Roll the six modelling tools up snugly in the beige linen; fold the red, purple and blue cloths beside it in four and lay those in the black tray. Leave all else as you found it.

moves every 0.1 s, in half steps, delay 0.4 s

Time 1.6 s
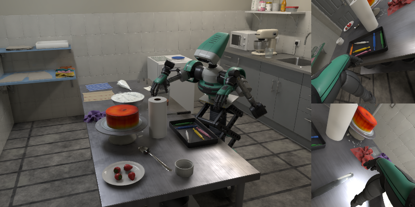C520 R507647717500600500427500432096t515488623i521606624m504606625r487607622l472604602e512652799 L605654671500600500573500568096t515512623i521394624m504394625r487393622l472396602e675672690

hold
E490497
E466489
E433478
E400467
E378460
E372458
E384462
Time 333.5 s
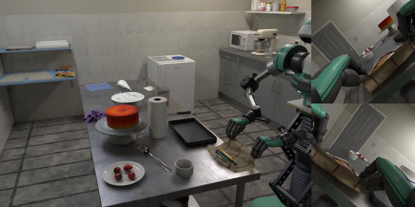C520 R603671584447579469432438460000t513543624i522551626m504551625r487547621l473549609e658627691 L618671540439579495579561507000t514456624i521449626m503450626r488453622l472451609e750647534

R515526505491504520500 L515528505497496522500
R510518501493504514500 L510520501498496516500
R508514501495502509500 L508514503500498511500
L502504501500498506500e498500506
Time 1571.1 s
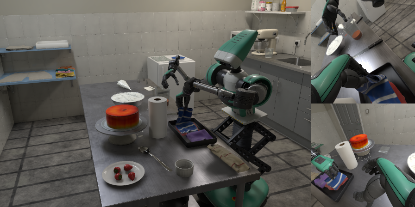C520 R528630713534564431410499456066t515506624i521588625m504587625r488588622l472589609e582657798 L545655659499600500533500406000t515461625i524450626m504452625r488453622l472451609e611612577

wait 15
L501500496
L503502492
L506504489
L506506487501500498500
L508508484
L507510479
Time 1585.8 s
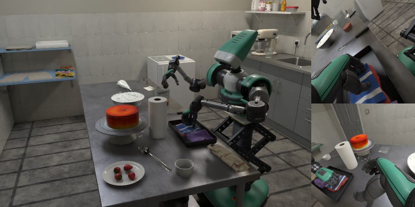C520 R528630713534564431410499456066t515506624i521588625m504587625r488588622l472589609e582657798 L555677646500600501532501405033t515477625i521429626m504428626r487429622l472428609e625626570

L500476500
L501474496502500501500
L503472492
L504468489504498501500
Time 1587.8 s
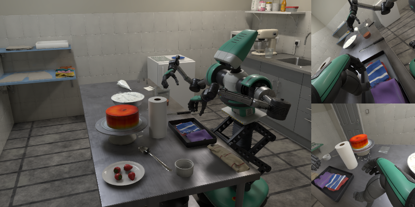C520 R528630713534564431410499456066t515506624i521588625m504587625r488588622l472589609e582657798 L561644619489598519546522414032t515477624i521430625m504429626r487429622l472428609e652621565

hold
hold
hold
L503504499498504499500t500506500i500494500m500494500r500494500l500493500
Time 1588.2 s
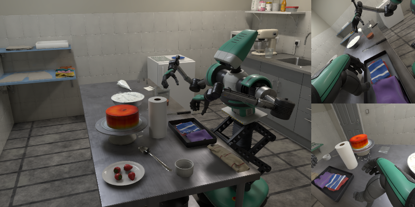C520 R528630713534564431410499456066t515506624i521588625m504587625r488588622l472589609e582657798 L562642614488597521548524415032t515477624i521430625m504429626r487429622l472428609e655621565

L503510499496506499500t500512500i500488500m500488500r500488500l501489500
L504520501494512498500t500516500i500484500m500484500r500484500l501484499
L506526502491516497500t500518500i500483500m500483500r500484500l501486498e485496499
L508532503489520496500r500488500
L508536501487522495500
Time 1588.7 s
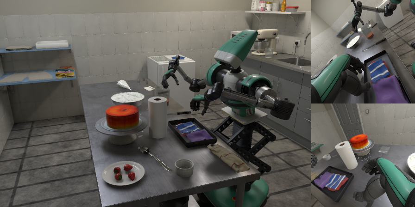C520 R528630713534565431410499456066t515506624i521588625m504587625r488588622l472589609e582657798 L562643614489597520546523414043t515482624i521424625m504424626r487423622l472421610e655621565

L508542501485524495500r500498500
L508542501485526495500l500499500
L508542503485524495500
L508540503487522495500l499498500
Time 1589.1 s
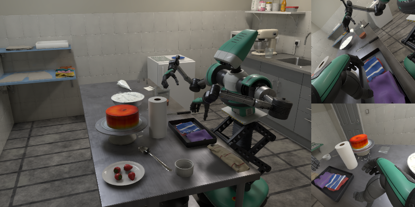C520 R528630714534565431410499456066t515506624i521588625m504587625r488588622l472589609e582657798 L564649614494599514534515407077t515499624i521407625m504407626r487406622l473407608e651621565

L508538503491518497500
L506536502492514497500
L504536501494508498500
L502536501
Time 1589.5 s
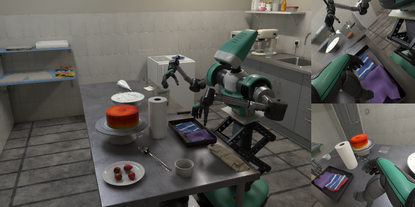C520 R528630713534564431410499456066t515506624i521588625m504587625r488588622l472589609e582657798 L566658614499600504518504402078t515500624i521407625m504407626r487406622l473406607e646622565

L502534501
L504532501
L502528501
L502526501
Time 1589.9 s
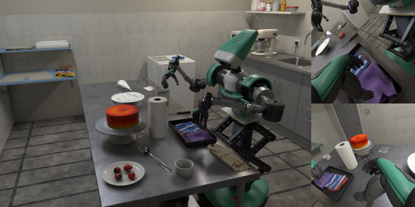C520 R528630713534565431410499456066t515506624i521588625m504587625r488588622l472589609e582657798 L566666614500600500511500401078t515500624i521407625m504407626r487406622l472407608e644624565

L500522500e503498499
L500522500
L500520500
L500518500
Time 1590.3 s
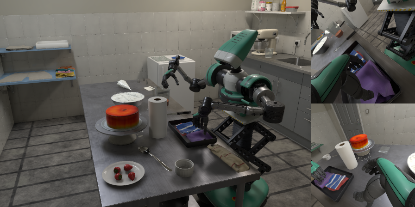C520 R528630713534565431410499456066t515506624i521588625m504587625r488588622l472589609e582657798 L567672614500600500511500401078t515500624i521407625m504407626r487406622l472407608e645625565

L502516501
L502514501
L500510500
L500508500
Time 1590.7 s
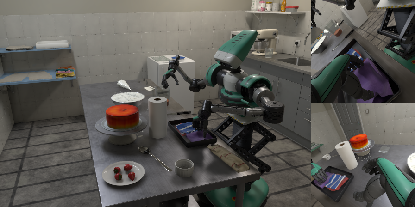C520 R528630713534565431410499456066t515506624i521588625m504587625r488588622l472589609e582657798 L567677614500600500511500401078t515500624i521407625m504407626r487406622l472407608e645626565

hold
hold
L500498500
hold
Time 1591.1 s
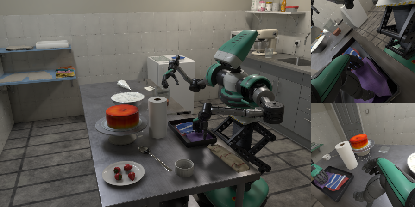C520 R528630713534565431410499456066t515506624i521588625m504587625r488588622l472589609e582657798 L567679614500600500511500401078t515500624i521407625m504407626r487406622l472407608e645626565

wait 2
L500500500
L500502500
L500504500
L500504500
L500504500
L500504500
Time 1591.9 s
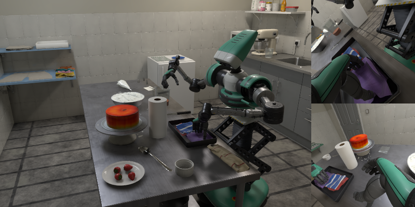C520 R528630713534564431410499456066t515506624i521588625m504587625r488588622l472589609e582657798 L567680614500600500511500401078t515500624i521407625m504407626r487406622l472407608e645626565

L502504501
L502504501
L500504500
L500504500
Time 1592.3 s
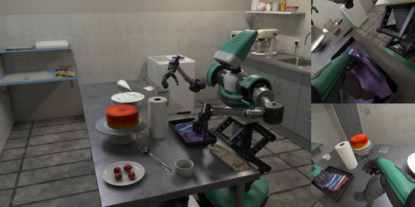C520 R528630713534564431410499456066t515506624i521588625m504587625r488588622l472589609e582657798 L567680614500600500511500401078t515500624i521407625m504407626r487406622l472407608e645627565

L500504500
L500504500
L500504500
L500504500
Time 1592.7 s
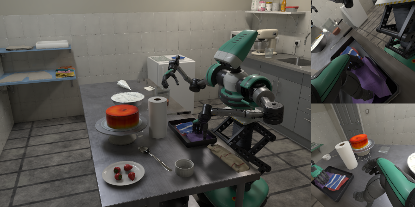C520 R528630713534564431410499456066t515506624i521588625m504587625r488588622l472589609e582657798 L567681614500600500511500401078t515500624i521407625m504407626r487406622l472407608e645627565

L500504500
hold
hold
hold
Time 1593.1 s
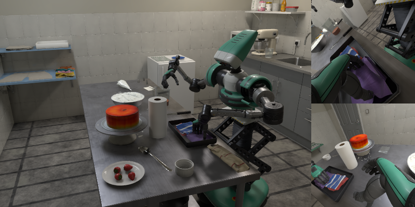C520 R528630714534565431410499456066t515506624i521588625m504587625r488588622l472589609e582657798 L567682614500600500511500401079t515500624i521407625m504407625r487406622l472407608e645627565

L501500498
L501496498
L500490500
L501484503497502501500
L501480503
L500476500
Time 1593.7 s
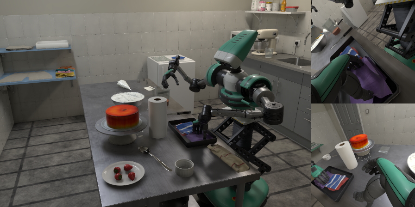C520 R528630713534564431410499456066t515506624i521588625m504587625r488588622l472589609e582657798 L567682614500600501511501401079t515500624i521407625m504406625r487406622l472407608e645627565

L498474499
L500474500
L500476500
L500474500500498500500
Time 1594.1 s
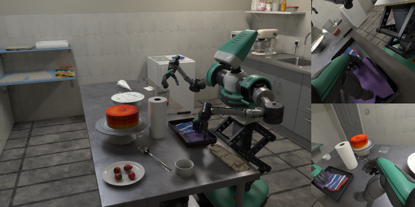C520 R528630714534564431410499456066t515506624i521588625m504587625r488588622l472589609e582657798 L567678615500600499510499401079t515500624i521407625m504407626r487406622l472407608e645626565

L499470497502496501500
L502466494504494499500
L503460492504490499500
L501454490506488502500
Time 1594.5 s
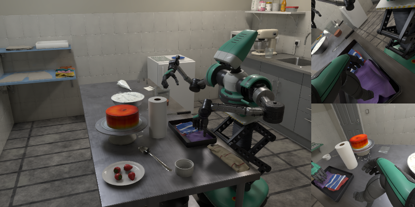C520 R528630713534564431410499456066t515506624i521588625m504587625r488588622l472589609e582657798 L567672614499600499511500401079t515500624i521407625m504407626r487406622l472407608e645625565

L501448490508486503500
L504446489508484501500
L505442487510480501500
L505438485509480503500
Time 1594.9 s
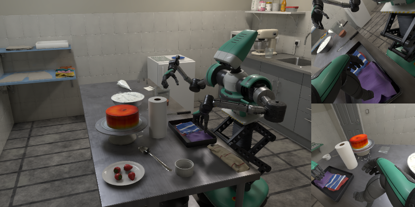C520 R528630713534564431410499456066t515506624i521588625m504587625r488588622l472589609e582657798 L567665613499600503517503402079t515500624i521407625m504407626r487406622l472407608e648624565

L507434481511478504500
L505434480511476504500
L504440482511478504500
L503450484509482503500
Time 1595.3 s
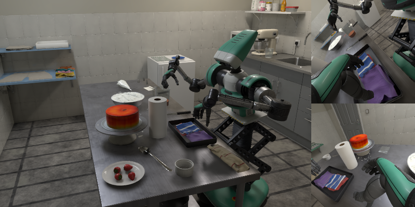C520 R528630713534564431410499456066t515506624i521588625m504587625r488588622l472589609e582657798 L568653611496600509530510405079t515500624i521407625m504407626r487406622l472407608e653622565

L504462489508486503500
L502476494506490502500
L503488499
hold
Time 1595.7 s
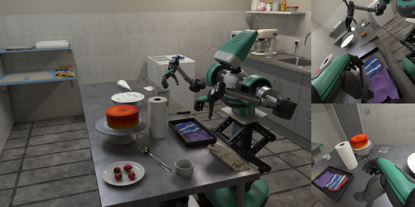C520 R528630713534564431410499456066t515506624i521588625m504587625r488588622l472589609e582657798 L568639607491598516545519413079t515500624i521407625m504407626r487406622l472407608e659620565

L500500500
hold
hold
hold
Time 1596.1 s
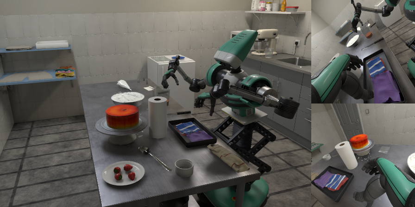C520 R528630713534564431410499456066t515506624i521588625m504587625r488588622l472589609e582657798 L569637606490598518548520414079t515500624i521407625m504407626r487406622l472407608e661620566

L501498496500496500500t500505500i500495500m500495500r500495500l500494497
L501496492498492499500t500510500i500489500m500489500r500491500l500490495
L502492488498488499500
L503488486498482499500r500494500l499494497
L505484480498476499500l499496498
L504480476499470497500
L505478472499468497500
